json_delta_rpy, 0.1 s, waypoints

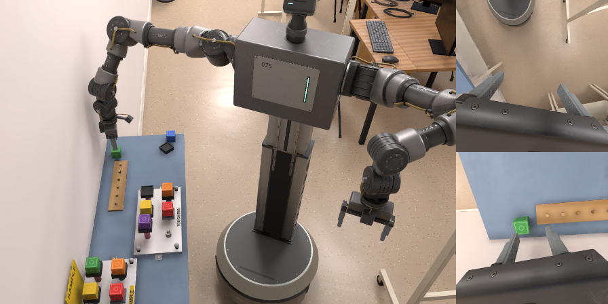R 207 -691 106, -1 0 -100, 80 60 0, 54. L 464 351 371, 0 0 -100, 0 100 0, 110. Base. Camera 1271 253 1359, -67 -26 -70, -38 93 2

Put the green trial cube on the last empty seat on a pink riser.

{"right": {"position": {"x": -21.0, "y": -21.1, "z": -30.0}, "rotation": {"roll": 0.0, "pitch": -0.3, "yaw": -3.2}}, "left": {"position": {"x": 0.3, "y": 0.1, "z": -0.2}}, "base": {"forward": -0.2, "left": -0.1, "turn_left": 0.1}}
